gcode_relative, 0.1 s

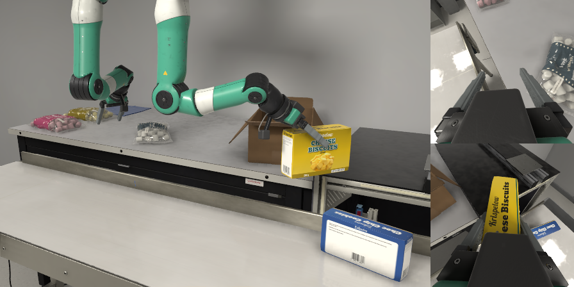R 242 -473 279, 69 -35 -63, -45 -89 1, 61. L 179 422 223, 11 62 -78, 99 -16 1, 80. Base. Camera -771 -1001 581, 72 64 -27, 66 -75 -1

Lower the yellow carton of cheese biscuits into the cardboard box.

T1 G91 G1 X0.0 Y0.0 Z0.0 A0.0 B0.0 C0.0 S59.3
M100 (base) 1.8 -15.3 3.3
